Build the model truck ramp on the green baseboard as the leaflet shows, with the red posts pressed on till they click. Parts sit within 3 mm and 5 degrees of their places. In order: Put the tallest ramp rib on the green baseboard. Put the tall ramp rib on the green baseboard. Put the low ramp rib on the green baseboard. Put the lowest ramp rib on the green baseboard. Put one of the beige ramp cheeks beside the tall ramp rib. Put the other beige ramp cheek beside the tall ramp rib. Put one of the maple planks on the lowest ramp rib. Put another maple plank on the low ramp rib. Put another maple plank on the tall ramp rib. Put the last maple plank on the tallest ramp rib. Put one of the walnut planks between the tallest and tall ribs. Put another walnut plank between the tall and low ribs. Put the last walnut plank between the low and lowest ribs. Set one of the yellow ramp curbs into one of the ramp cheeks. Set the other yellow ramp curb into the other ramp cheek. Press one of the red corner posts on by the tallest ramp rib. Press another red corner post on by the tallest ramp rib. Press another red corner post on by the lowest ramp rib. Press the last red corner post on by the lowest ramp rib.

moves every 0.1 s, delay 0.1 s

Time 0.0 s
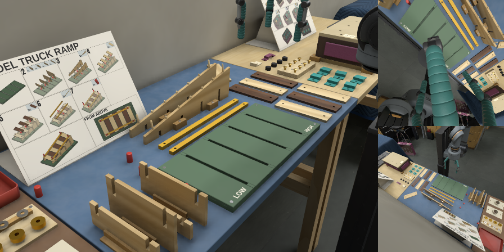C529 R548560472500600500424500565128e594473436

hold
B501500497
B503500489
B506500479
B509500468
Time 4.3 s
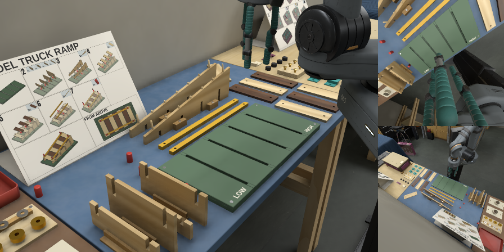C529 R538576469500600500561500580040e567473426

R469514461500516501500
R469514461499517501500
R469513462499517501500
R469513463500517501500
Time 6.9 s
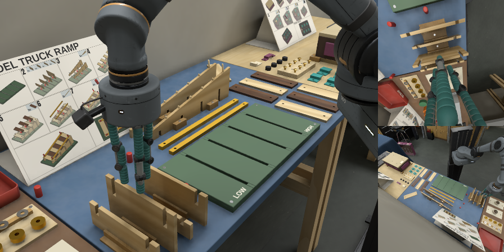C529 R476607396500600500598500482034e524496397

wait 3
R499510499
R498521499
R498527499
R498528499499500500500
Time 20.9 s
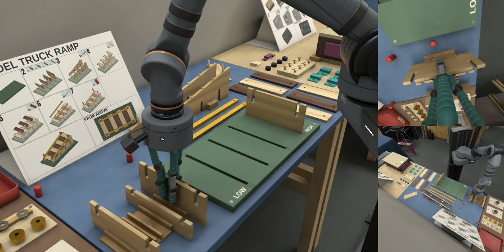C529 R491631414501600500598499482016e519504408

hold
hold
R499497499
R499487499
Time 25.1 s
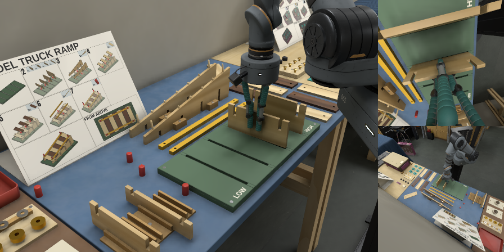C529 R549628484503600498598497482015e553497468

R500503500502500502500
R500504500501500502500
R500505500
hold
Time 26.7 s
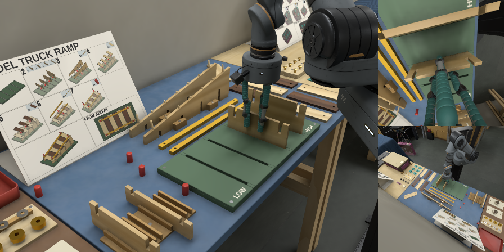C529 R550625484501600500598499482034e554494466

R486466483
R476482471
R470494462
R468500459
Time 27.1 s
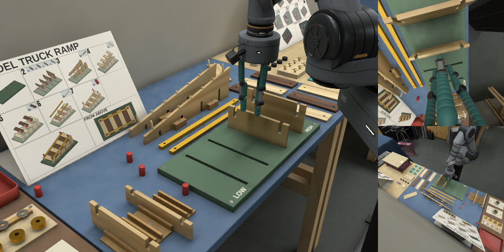C529 R542611475501600500598499482034e552484447

R468501460
R468502461500500501500
R468502461
R468502461
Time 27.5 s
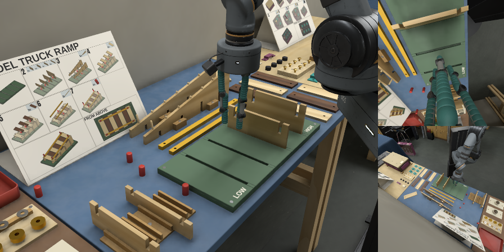C529 R527611457501600500598499482034e544485434

R467501460
R468501461
R468502461
R468502461
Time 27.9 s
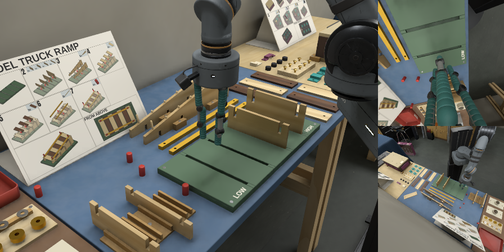C529 R513612440501600501598499482034e537487422

R468501461
R467501460
R468502461
R468502461
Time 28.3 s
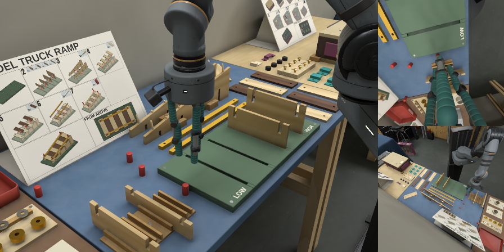C529 R500612425501600501598499482034e532490414

R467501461
R467501461
R467502461
R468502462
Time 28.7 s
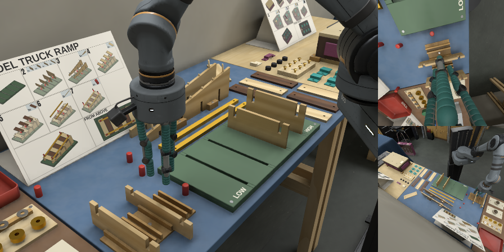C529 R484613405501600501598499482034e523497401

R469501462499500502500
R470501464
R476504472
R485510483
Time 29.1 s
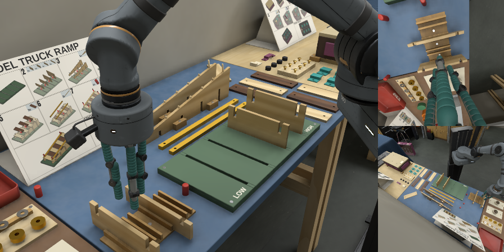C529 R472614391501600501598500482034e519503394

R493510493
R497504499
hold
hold
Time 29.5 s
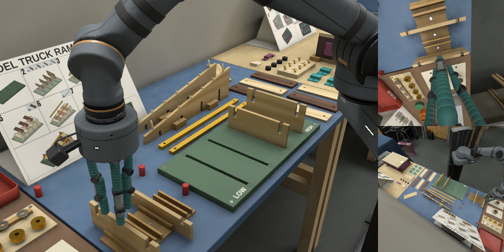C529 R468617386500600500598500482034e515508392

hold
hold
hold
hold
R501511500
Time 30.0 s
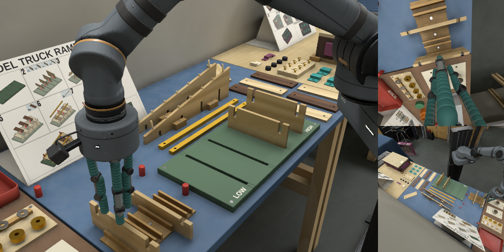C529 R468617386500600500598500482034e516507392

R502521500500499499500
R501526500
R499526500500500500500
R500522500
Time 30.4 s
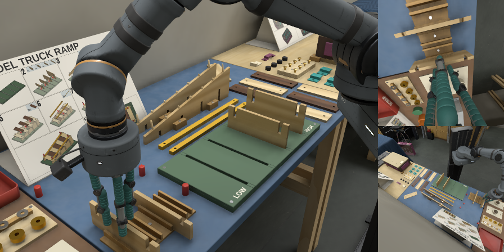C529 R468628386501600500598499483034e512514391

R500516500
R500509500
hold
hold
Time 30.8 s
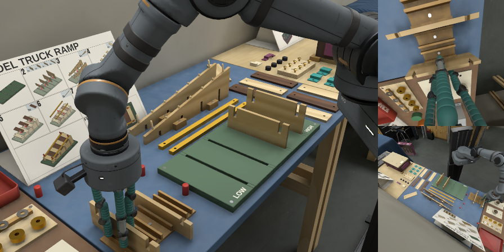C529 R468632386501600500598500482034e511517391

hold
R500500500500500500466
hold
hold
hold
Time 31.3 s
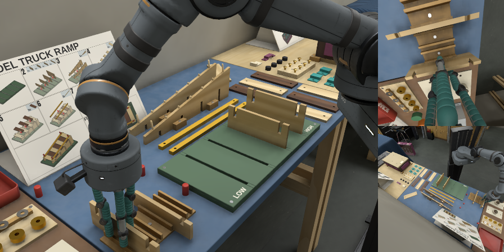C529 R468632386500600500598500482023e511517391

hold
hold
hold
hold
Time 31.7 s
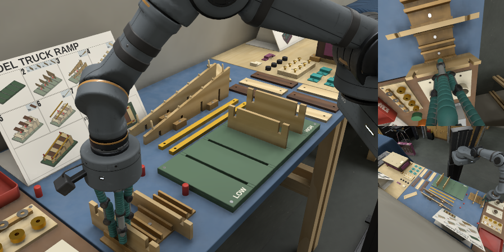C529 R468632386501600500598500482015e511517391

R500493499
R500481499
R500475500
R500478500
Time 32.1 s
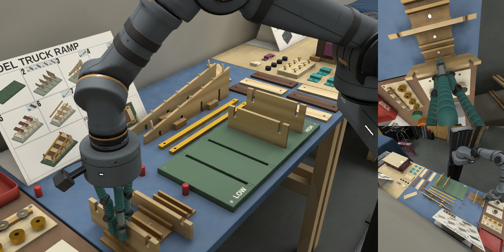C529 R468627386500600500598500482015e513512391

R501487500
R500495500
hold
hold
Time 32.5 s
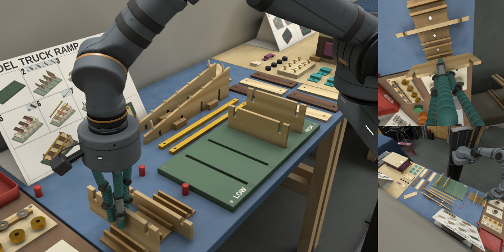C529 R468622386500600500598500482015e514510392

hold
R510493512
R520487525
R528489535
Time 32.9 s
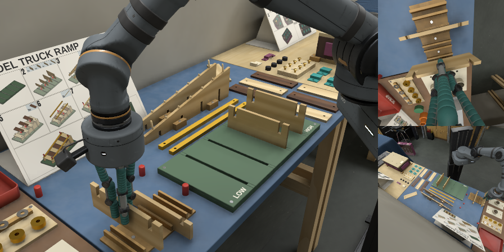C529 R471621390500600500598500483015e515508393

R533497540
R534501542
R534502543500500498500
R535501543
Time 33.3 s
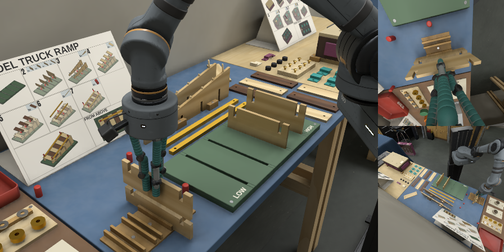C529 R487619409500600499598500483015e523497405

R535501543e514491526
R534501542
R534501541
R534501542500500498500
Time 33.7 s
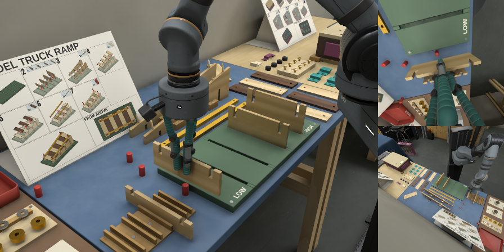C529 R500619425500600499598500482015e528494414

R534501543
R534501543
R534500542
R534501542
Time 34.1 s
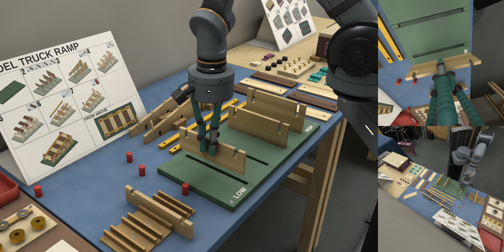C529 R516620444501600498598499483015e534491429

R533502541500500499500
R531506538
R526510533
R516515520
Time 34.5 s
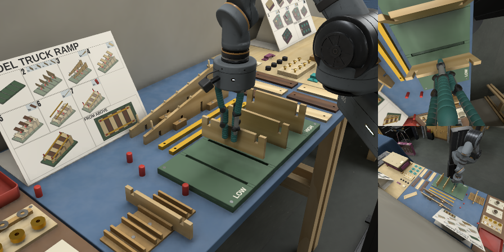C529 R532622463501600497598498482015e542492448

R507516508
R501510502
R500503500
R500500500
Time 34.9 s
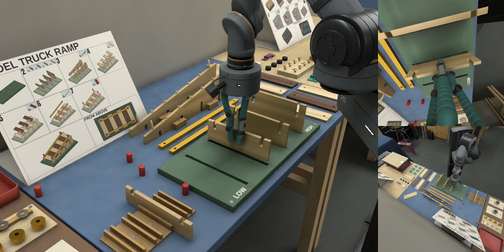C529 R533627465502600498598498483015e541495453

hold
hold
hold
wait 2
R500502500500500499500
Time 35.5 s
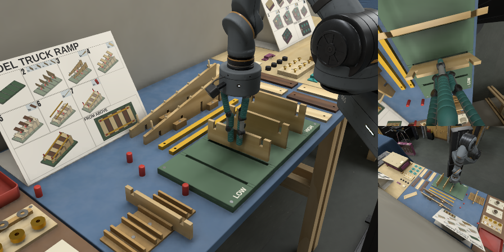C529 R533627465502600498598498482015e541495453

R500505500
R500505500
R500504500
R499502500
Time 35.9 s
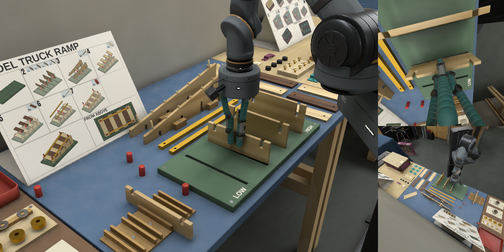C529 R533629465503600498598497482015e540497453

R498501501
R499502501501500501500
R500503500502500502500
R500504500
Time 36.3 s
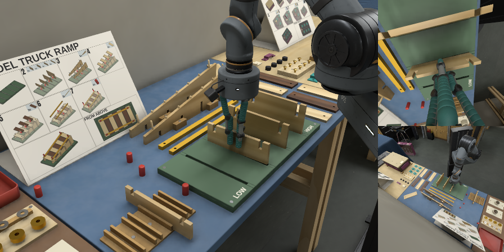C529 R533629465502600499598497482015e540498453

R500505500
hold
R500501500
hold
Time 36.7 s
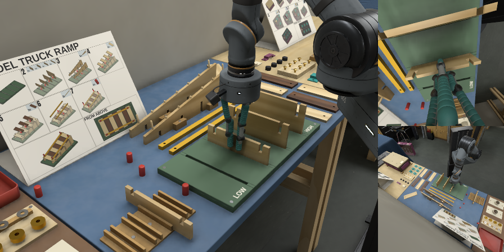C529 R533631465501600500598499482015e540499453

hold
R500501500500500500519
hold
hold
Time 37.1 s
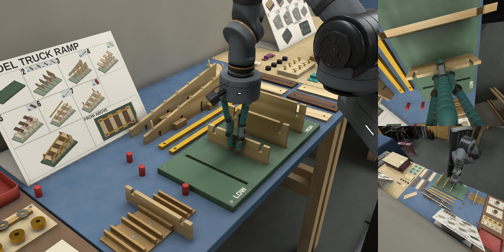C529 R533631465501600500598499482015e540499453

R500500500
hold
hold
R500491500
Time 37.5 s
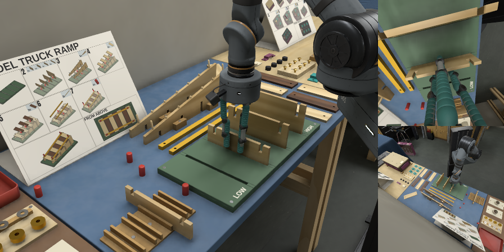C529 R533631465501600500598499482034e540499454

R500474499
R495466493
R487470483
R478480471
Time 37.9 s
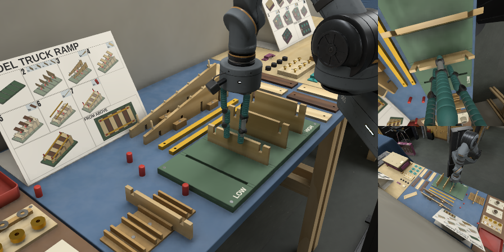C529 R532620463501600500598499482034e543489444

R470493463
R467501459
R467503458
R467502458
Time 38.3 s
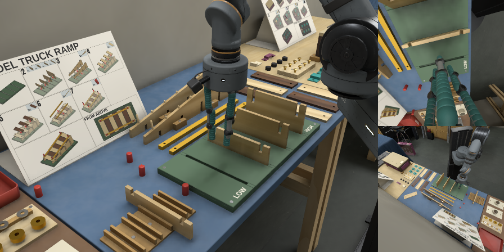C529 R519617447502600500598498482034e536489430

R467502459
R467502459
R467502459499500502500
R467502459
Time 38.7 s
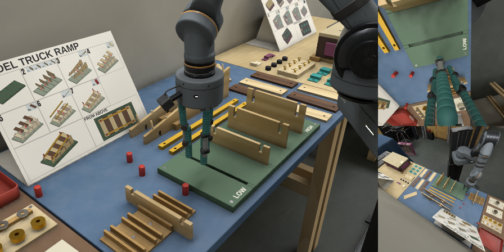C529 R506618432502600501598498482034e531492419

R467502459
R467502460
R470503463
R476505470
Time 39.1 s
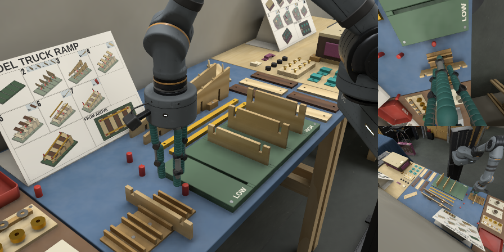C529 R489619412501600501598499482034e523498405

R485509482
R493510492
hold
R499501500
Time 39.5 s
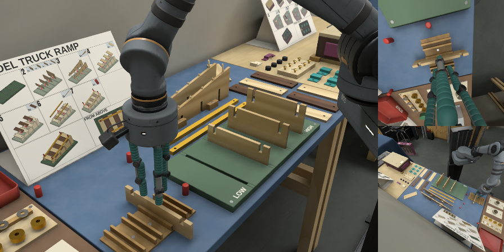C529 R484623405501600500598499482034e520502402

hold
hold
hold
hold
hold
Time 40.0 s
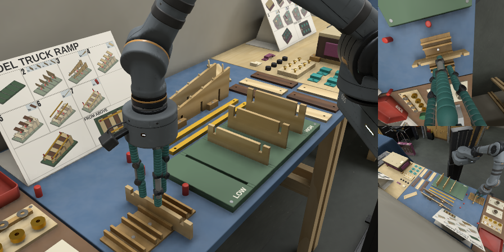C529 R483623405500600500598500482034e520502402

R500506500
R500512501
R500513501
R499511500
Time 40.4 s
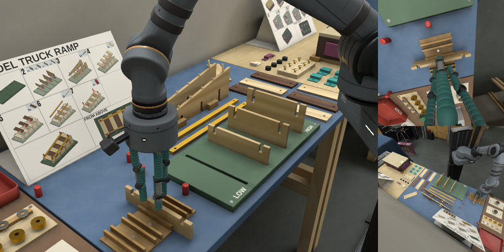C529 R484626405500600500598500482034e519503402

R500510500
R500511500
R500511500
R499510500
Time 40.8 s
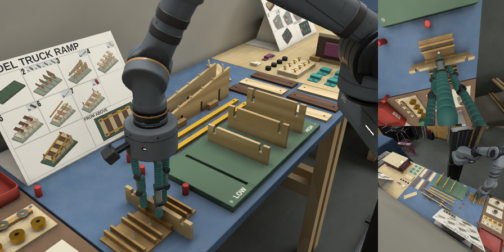C529 R484632405500600500598500482034e516508402

R500506500
hold
hold
hold
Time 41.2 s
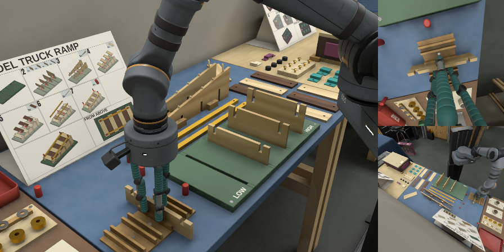C529 R484633405500600500598500482034e516509402

R500500500500500500466
hold
hold
hold
hold
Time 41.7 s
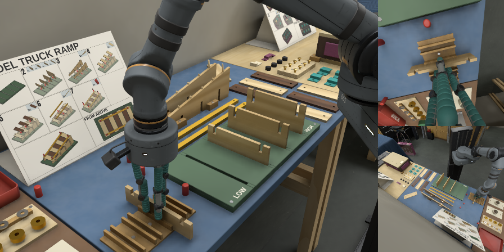C529 R484633405500600500598500482021e516509402

hold
hold
hold
R500498500
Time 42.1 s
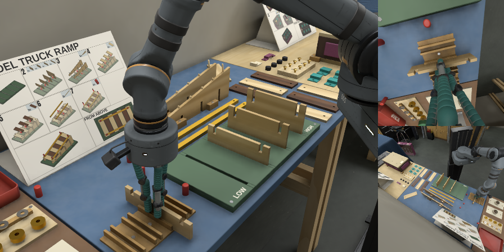C529 R484633405500600500598500482015e516509402

R500487500
R500476500
R500476500
R500483500
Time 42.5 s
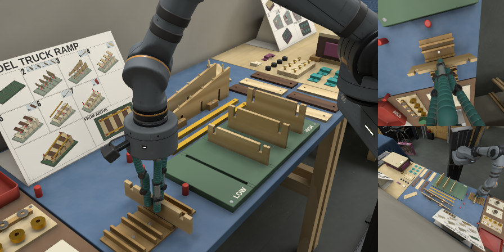C529 R483626405500600500598500482015e519503402

R500491500
hold
hold
hold
